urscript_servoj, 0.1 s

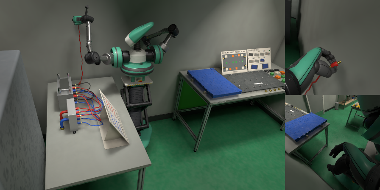R joints -13 139 30 137 -50 101 51, 250 -291 1140, 26 -42 -87, -94 -30 -13, 29, tips 15 25 124, 24 69 125, 6 68 125, -10 40 66, -21 39 59. L joints 74 132 -12 109 -80 75 -83, 254 502 1529, 89 -14 -43, -18 -98 -6, 13, tips 16 -34 124, 23 -63 125, 7 -63 125, -10 -43 56, -22 -42 51. Torso joints 322. Base. Camera -1794 612 2093, 77 -30 -56, -31 -95 8
servoj([-0.2311, 2.4243, 0.5236, 2.3858, -0.8724, 1.7554, 0.8815]) # right
rq_move(179) # right
set_thumb([0.015, 0.025, 0.124]) # right
set_index([0.024, 0.069, 0.125]) # right
set_middle([0.006, 0.068, 0.125]) # right
set_ring([-0.010, 0.040, 0.066]) # right
set_little([-0.021, 0.039, 0.059]) # right
servoj([1.2891, 2.3070, -0.2160, 1.9070, -1.4020, 1.3166, -1.4478]) # left
rq_move(220) # left
set_thumb([0.016, -0.034, 0.124]) # left
set_index([0.023, -0.063, 0.125]) # left
set_middle([0.007, -0.063, 0.125]) # left
set_ring([-0.010, -0.043, 0.056]) # left
set_little([-0.022, -0.042, 0.051]) # left
set_torso([0.322])
set_base([0.000, 0.000, 0.0000])

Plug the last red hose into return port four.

set_middle([0.006, 0.069, 0.125]) # right
set_ring([-0.010, 0.041, 0.066]) # right
servoj([1.3406, 2.3035, -0.1691, 2.0066, -1.3379, 1.3239, -1.3787]) # left
rq_move(255) # left
set_thumb([0.017, -0.050, 0.118]) # left
set_index([0.022, -0.055, 0.122]) # left
set_middle([0.006, -0.054, 0.121]) # left
set_ring([-0.010, -0.042, 0.056]) # left
